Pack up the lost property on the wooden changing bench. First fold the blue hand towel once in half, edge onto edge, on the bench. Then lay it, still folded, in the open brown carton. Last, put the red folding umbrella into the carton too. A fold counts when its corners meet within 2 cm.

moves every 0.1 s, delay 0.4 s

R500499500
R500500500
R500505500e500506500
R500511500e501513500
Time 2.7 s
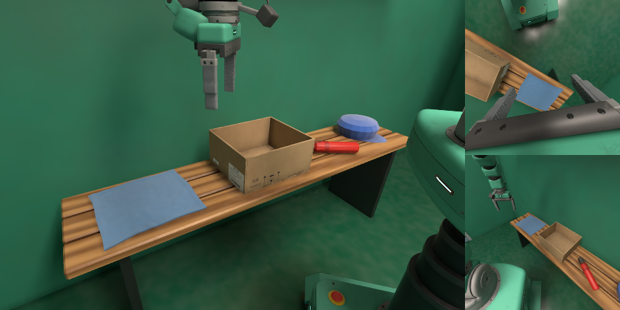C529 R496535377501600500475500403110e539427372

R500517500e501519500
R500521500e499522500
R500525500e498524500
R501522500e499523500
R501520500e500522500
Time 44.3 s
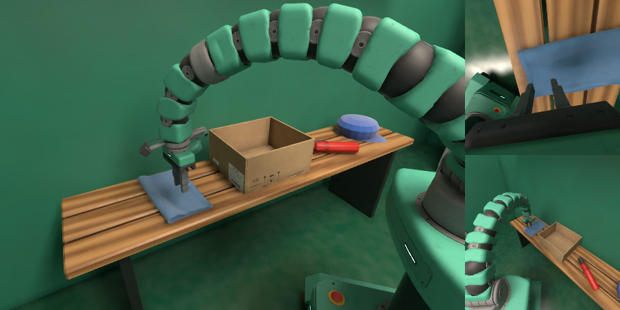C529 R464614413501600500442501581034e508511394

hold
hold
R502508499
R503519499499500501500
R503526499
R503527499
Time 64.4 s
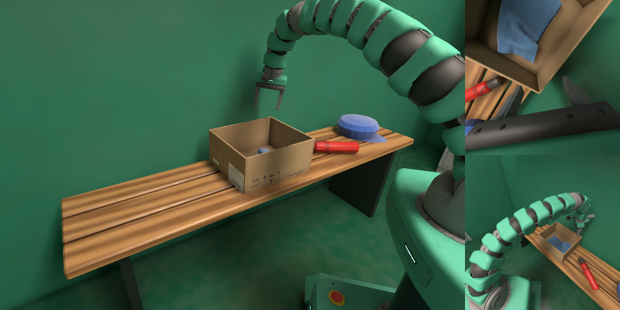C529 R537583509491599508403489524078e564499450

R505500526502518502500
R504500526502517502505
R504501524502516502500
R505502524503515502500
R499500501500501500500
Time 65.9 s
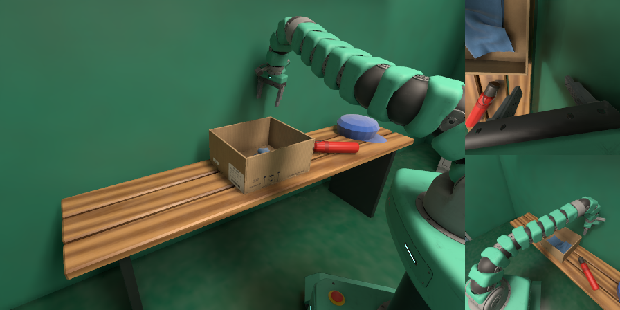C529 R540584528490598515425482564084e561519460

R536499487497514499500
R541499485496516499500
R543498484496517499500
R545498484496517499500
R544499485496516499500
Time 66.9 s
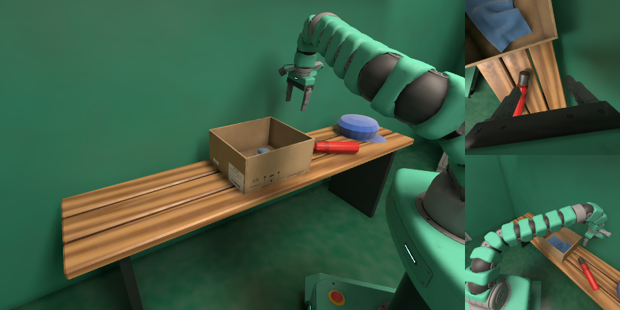C529 R570584517496599510458489590090e573513450

R535498488497513499500e532484499
R527498490497510499500e526488499
R518499493498507500500e520492500
R510498497499504500500e513494501
R503499499e504498501
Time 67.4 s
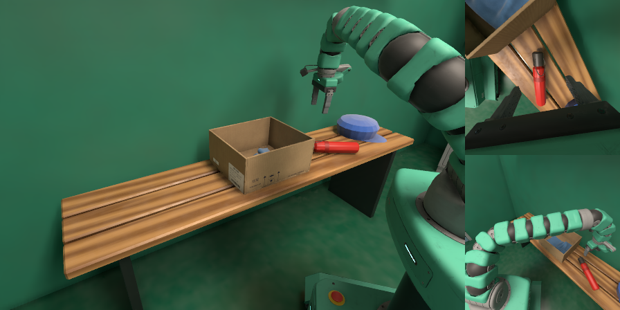C529 R592584508500600503486497599090e589505447

hold
hold
hold
hold
R503509500e507502503
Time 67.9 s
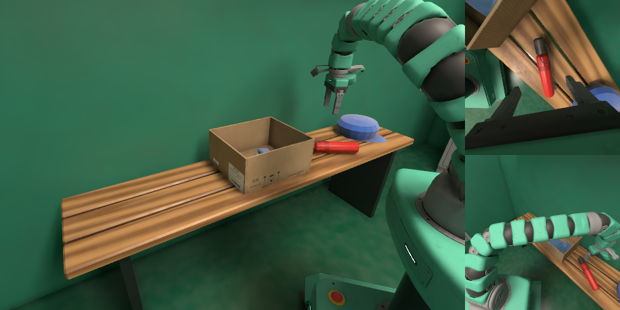C529 R601584505501600500498500600090e598501447

R507522501500500500497e517504506
R511534501e525507511
R512541501500501501500e527510514
R512545501e524514516
R511545500e520516516
R509543500e513520513
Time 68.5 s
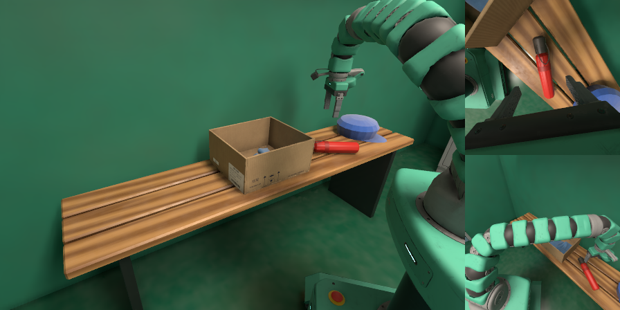C529 R602589505501600500497500600090e600502449

R506539499e505525508
R503536500501501501497
R501535500501501501497
R500527501
R500521500
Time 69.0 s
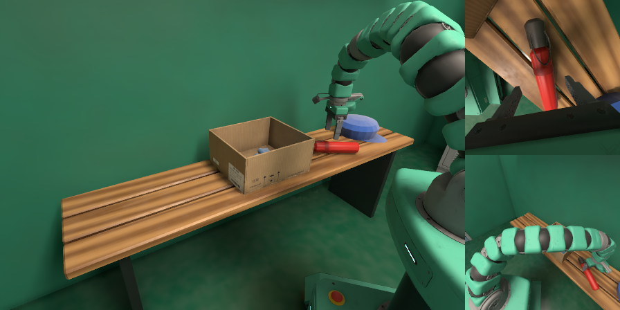C529 R607615506501600499498501600087e610514458

R500510500
R500501500
hold
R500499500500500500460
R500499500500500500460
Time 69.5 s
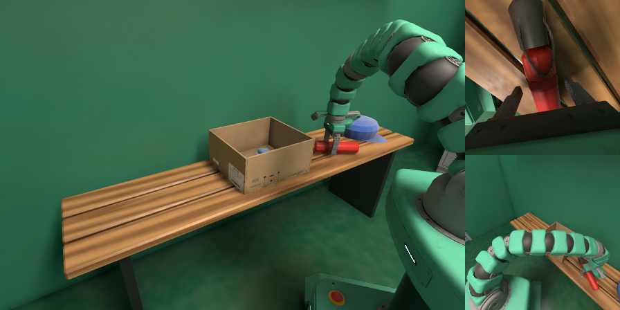C529 R608630505500600499499501600084e608523460

R500499500500500500460
hold
hold
R500498500500500500460
R500499500500500500460
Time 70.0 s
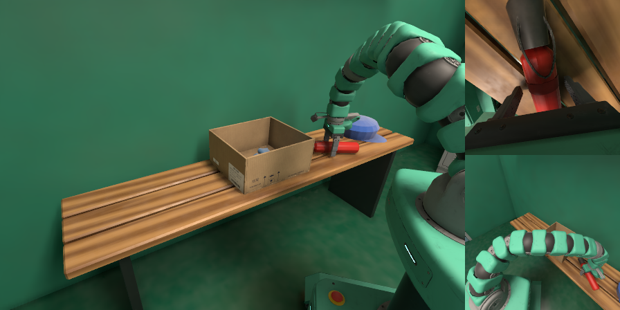C529 R608631505500600500499500600084e608524460

R500499500500500500490
R501499500500500500490
R501499500500500500490
hold
R500499500
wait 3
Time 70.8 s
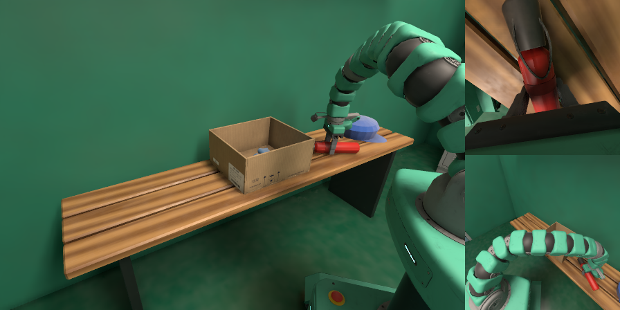C529 R608631505500600500499500600051e608524460

R500487500
R500474500
R500460500
R500452499
R500445500
R501443500
R500443499e507460491
R496445497e503462492
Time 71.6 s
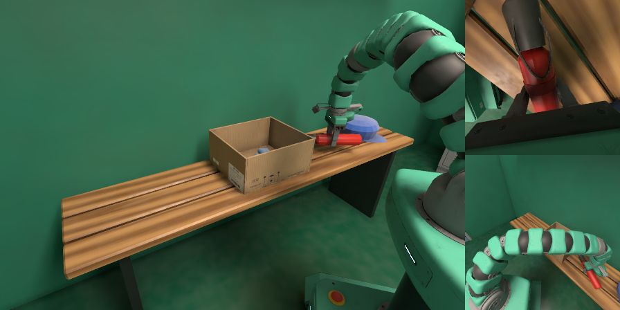C529 R608618505500600500499500600051e610517458

R484452491499497500500e496467488
R469463486500493500500
R458480480499491500500
R453492477499491500500
R450499476499490500500
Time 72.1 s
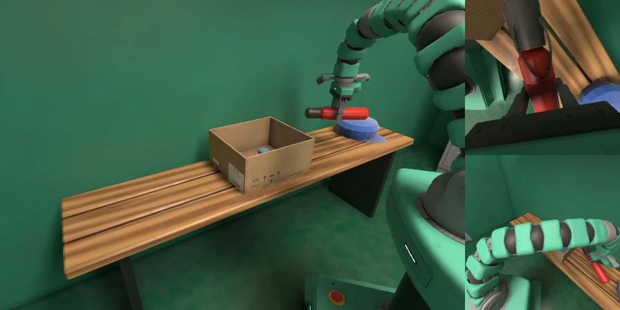C529 R606589504500600501499499600051e613496452

R449501475499490501500
R449501476500491501500
R449500475500490501500
R448500474499490501500
R448500475500490501500
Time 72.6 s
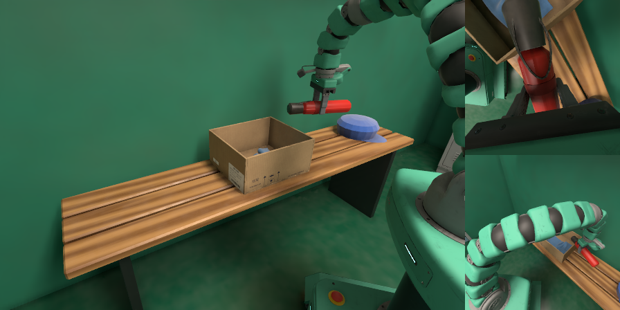C529 R582582494501600500482500598051e603486446

R450500476500490500500
R451500476500491500500
R453500478500491501500
R458500480500492501500
R469500485500494501500
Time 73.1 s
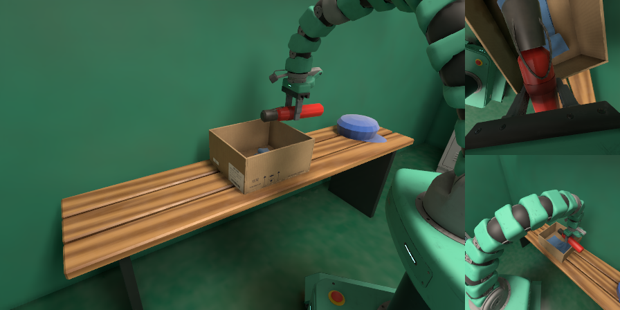C529 R555584481500600501464500593051e586484440

R478500490500496500500
R490499495
hold
hold
hold
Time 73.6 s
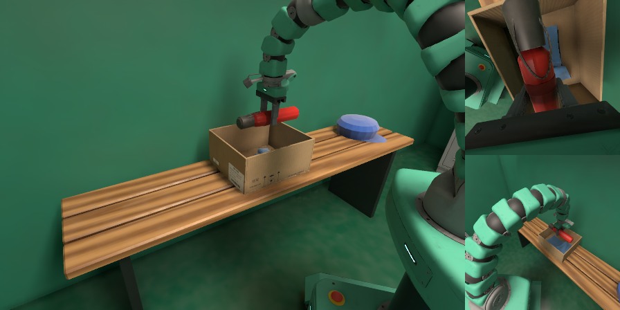C529 R533585472500600500452500587051e568484435

R500509500
R500521500
R500532500
R500537499
R500541499
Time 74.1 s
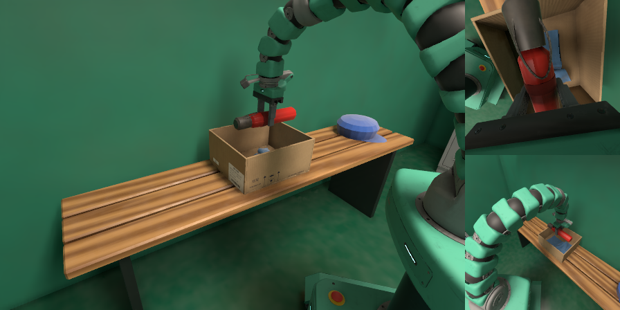C529 R531585471500600500451500587051e566485434

R501542498
R501540498
R500538499
R501530499
R501520499
